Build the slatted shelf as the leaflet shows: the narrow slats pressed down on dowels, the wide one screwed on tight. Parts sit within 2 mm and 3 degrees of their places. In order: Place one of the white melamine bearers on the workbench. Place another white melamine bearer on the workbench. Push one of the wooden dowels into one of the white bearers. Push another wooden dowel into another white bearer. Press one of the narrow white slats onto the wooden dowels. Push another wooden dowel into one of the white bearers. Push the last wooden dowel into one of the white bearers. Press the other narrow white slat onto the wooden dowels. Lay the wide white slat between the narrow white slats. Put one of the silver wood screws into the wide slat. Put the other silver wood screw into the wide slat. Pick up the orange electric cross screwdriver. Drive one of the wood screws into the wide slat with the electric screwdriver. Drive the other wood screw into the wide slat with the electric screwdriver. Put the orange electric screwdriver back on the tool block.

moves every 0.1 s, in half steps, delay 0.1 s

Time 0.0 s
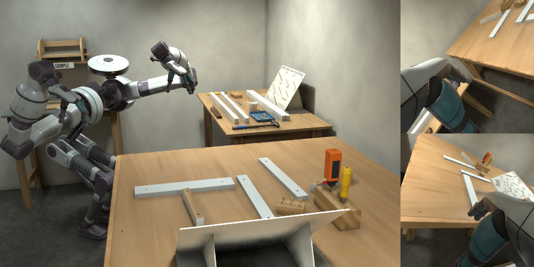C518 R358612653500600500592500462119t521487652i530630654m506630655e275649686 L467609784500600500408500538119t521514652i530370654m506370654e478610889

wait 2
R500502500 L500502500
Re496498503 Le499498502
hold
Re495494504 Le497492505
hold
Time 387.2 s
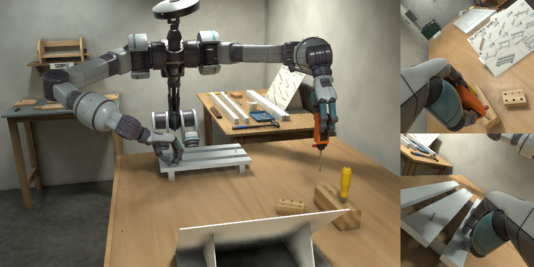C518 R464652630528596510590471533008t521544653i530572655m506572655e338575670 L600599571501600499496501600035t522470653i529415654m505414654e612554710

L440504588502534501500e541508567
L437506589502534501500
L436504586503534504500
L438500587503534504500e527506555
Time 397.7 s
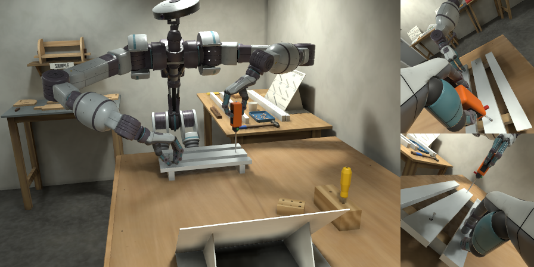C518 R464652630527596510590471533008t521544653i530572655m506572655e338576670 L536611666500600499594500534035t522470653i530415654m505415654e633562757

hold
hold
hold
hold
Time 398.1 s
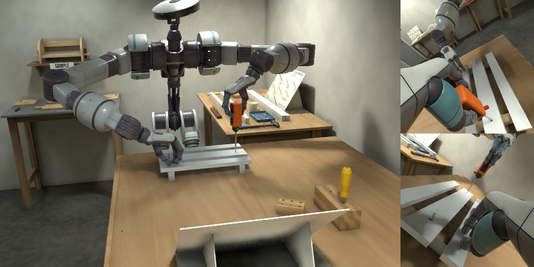C518 R464652630527596510590471533008t521544653i530572655m506572655e338576670 L536611666500600499594500534035t522470653i530415654m505415654e633562757

hold
hold
hold
hold
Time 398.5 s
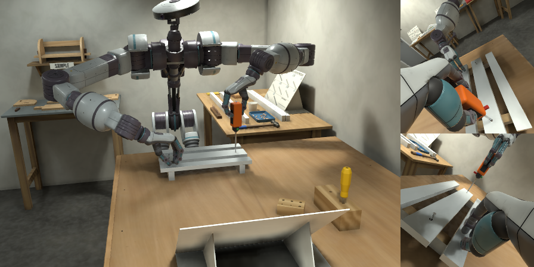C518 R464652630527596510590471533008t521544653i530572655m506572655e338576670 L536611666500600499594500534035t522470653i530415654m505415654e633562757

hold
hold
Rt501491502
hold
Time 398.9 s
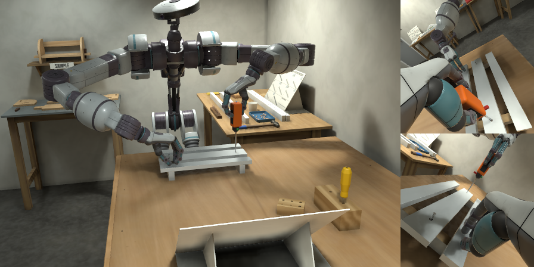C518 R464652630527596510590471533008t521544653i530572655m506572655e338576670 L536611666500600499594500534035t522470653i530415654m505415654e633562757

hold
hold
Rt501491501
hold
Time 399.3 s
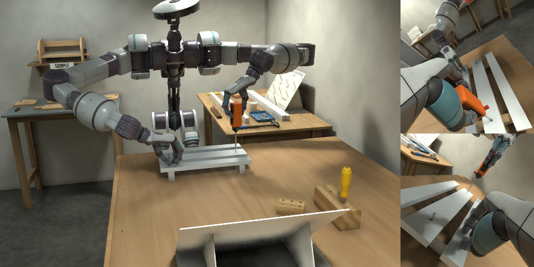C518 R464652630527596510590471533008t521544653i530572655m506572655e338576670 L536611666500600499594500534035t522470653i530415654m505415654e633562757

hold
Rt501491502
hold
hold
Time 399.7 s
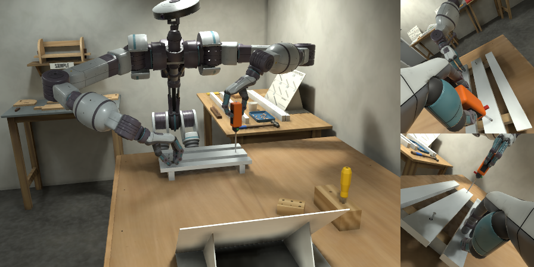C518 R464653630528596510590471533008t522544652i530572655m506572655e338576670 L536611665500600499594500534035t522470653i530415654m505415654e633562757

hold
hold
Rt501492503
hold
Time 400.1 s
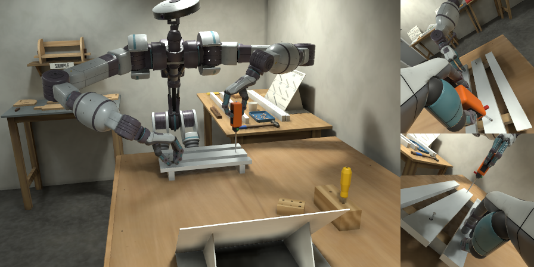C518 R464653630528596510590471533008t522544652i530572655m506572655e338576670 L536611665500600499594500534035t522470653i530415654m505415654e633562757

hold
hold
hold
hold
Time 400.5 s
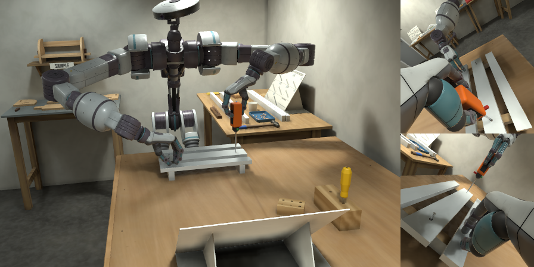C518 R464652630528596510590471533007t522544653i530572655m506572655e338576670 L536611666500600499594500534035t522470653i530415654m505415654e633562757

hold
hold
hold
hold
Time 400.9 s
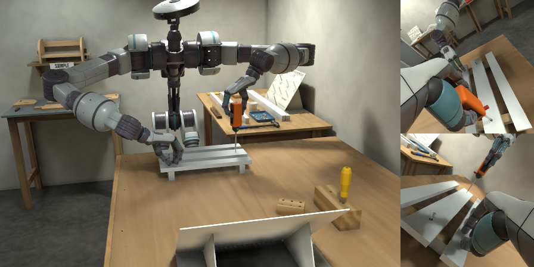C518 R464652630527596510590471533007t522544653i530572655m506572655e338576670 L536611666500600499594500534035t522470653i530415654m505415654e633562757

hold
hold
hold
L501508498
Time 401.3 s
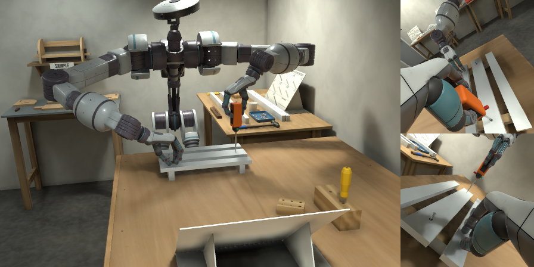C518 R464652630527596510590471533007t522544653i530572655m506572655e338576670 L536611666500600499594500534035t522470653i530415654m505415654e633562757

L501510498
L499512497
hold
hold
L501514498
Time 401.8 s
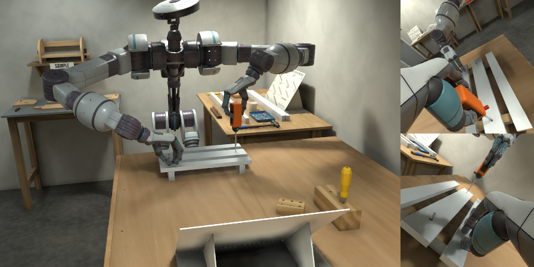C518 R464652630528596510590471533008t521544653i530572655m506572655e338576670 L536611665500600499594500534035t522470653i530415654m505415654e633562757

hold
Rt500491502
hold
L500514500
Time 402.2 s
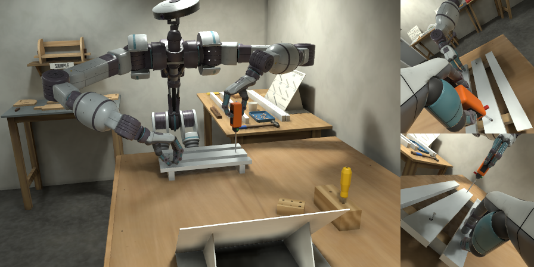C518 R464652630528596510590471533008t521544653i530572655m506572655e338576670 L536611665500600499594500534035t522470653i530415654m505415654e633562757

L500516500
hold
L501516498
hold
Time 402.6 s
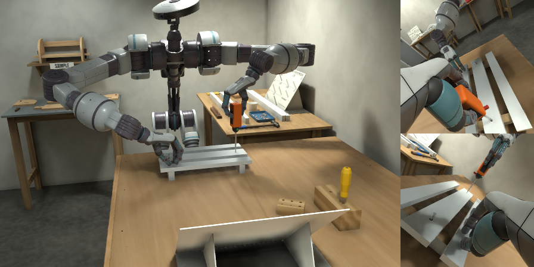C518 R464652630528596510590471533008t521544653i530572655m506572655e338576670 L536612666500600499594500535035t522470653i530415654m505415654e633562757

L501516498
L501516498
hold
L501516498
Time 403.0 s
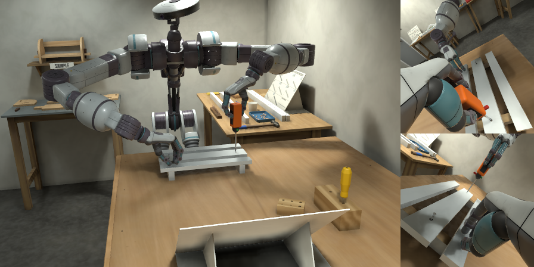C518 R464652630528596510590471533008t521544653i530572655m506572655e338576670 L536612665500600499594500535035t522470653i530415654m505415654e633562757

Rt501490502
Rt501490501 L501516498
hold
L501516498
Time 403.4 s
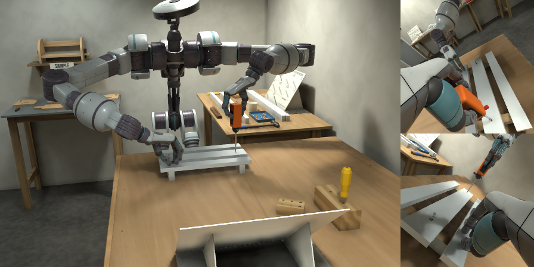C518 R464652630528596510590471533008t521544653i530572655m506572655e338576670 L536612665500600499594500535035t522470653i530415654m505415654e633562757

hold
hold
Rt502492503
hold
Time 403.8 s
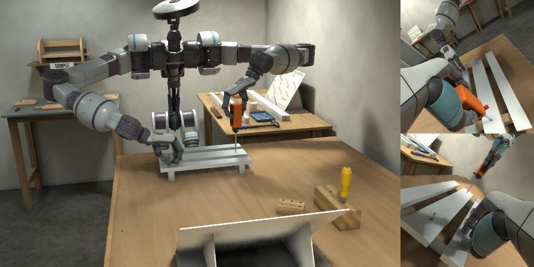C518 R464653630528596510590471533008t521543652i530572655m506572655e338576670 L536612665500600499594500535035t522470653i530415654m505415654e633562757

hold
hold
hold
hold
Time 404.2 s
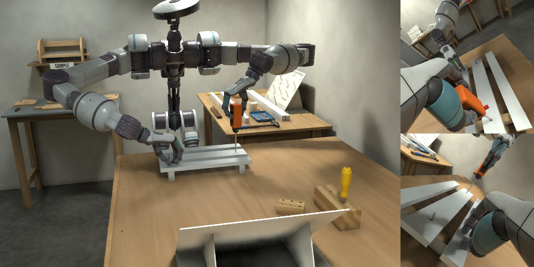C518 R464652630528596510590471533008t521544653i530572655m506572655e338576670 L536612665500600499594500535035t522470653i530415654m505415654e633562757

hold
hold
hold
hold
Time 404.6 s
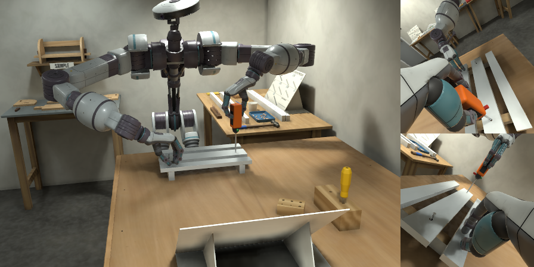C518 R464652630528596510590471533008t521544653i530572655m506572655e338576670 L536612665500600499594500535035t522470653i530415654m505415654e633562757

hold
Rt501492502
hold
hold
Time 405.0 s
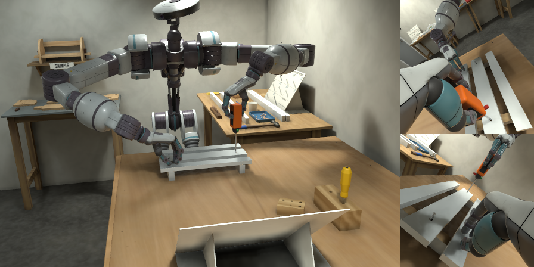C518 R464652630528596510590471533008t521544653i530572655m506572655e338576670 L536612665500600499594500535035t522470653i530415654m505415654e633562757

hold
hold
hold
hold
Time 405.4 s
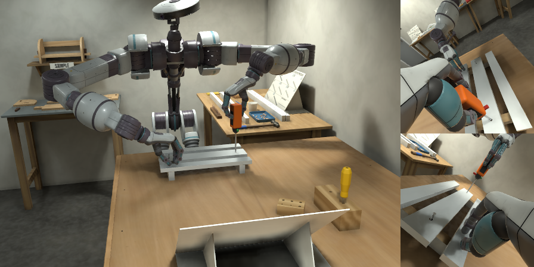C518 R464652630528596510590471533008t521544653i530572655m506572655e338576670 L536612665500600499594500535035t522470653i530415654m505415654e633562757

hold
hold
hold
hold
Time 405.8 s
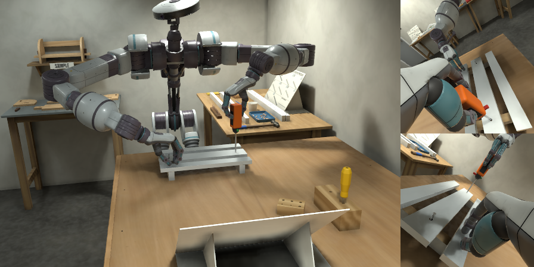C518 R464652630528596510590471533008t521544653i530572655m506572655e338576670 L536612665500600499594500535035t522470653i530415654m505415654e633562757

hold
hold
hold
hold
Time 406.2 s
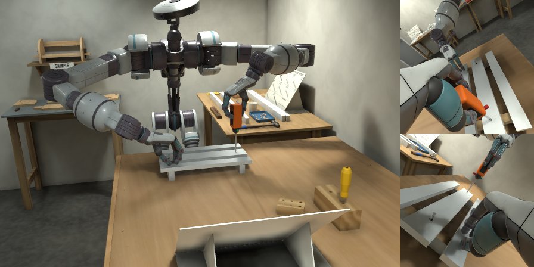C518 R464652630528596510590471533008t521544653i530572655m506572655e338576670 L536613665500600499594500535035t522470653i530415654m505415654e633562757

hold
hold
hold
hold
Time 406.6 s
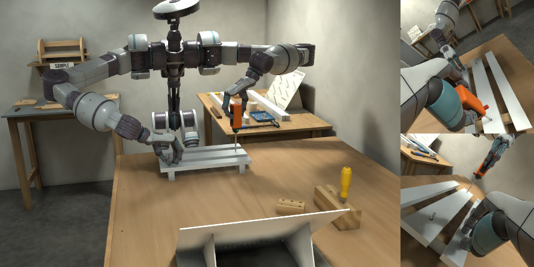C518 R464652630528596510590471533008t521544653i530572655m506572655e338576670 L536613665500600499594500535035t522470653i530415654m505415654e633562757

hold
hold
hold
hold
